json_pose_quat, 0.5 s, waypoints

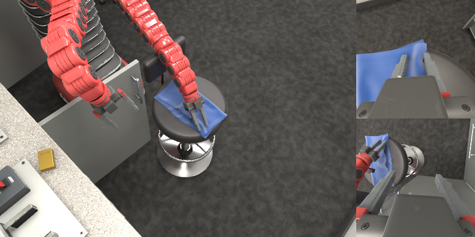R 714 -249 880, 23 28 -93, -12 -94 -31, 80. L 845 35 598, 63 -13 -77, -19 -98 1, 32. Camera 1154 -474 1716, -32 36 -88, 72 69 2
{"right": {"position": [0.714, -0.249, 0.880], "rotation": [0.152, -0.980, 0.075, -0.107], "gripper": 0.080}, "left": {"position": [0.845, 0.035, 0.598], "rotation": [0.038, 0.936, -0.088, 0.339], "gripper": 0.032}}

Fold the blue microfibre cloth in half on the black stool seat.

{"right": {"position": [0.715, -0.249, 0.879], "rotation": [0.151, -0.980, 0.076, -0.107]}, "left": {"position": [0.846, 0.040, 0.595], "rotation": [0.036, 0.937, -0.088, 0.336], "gripper": 0.025}}
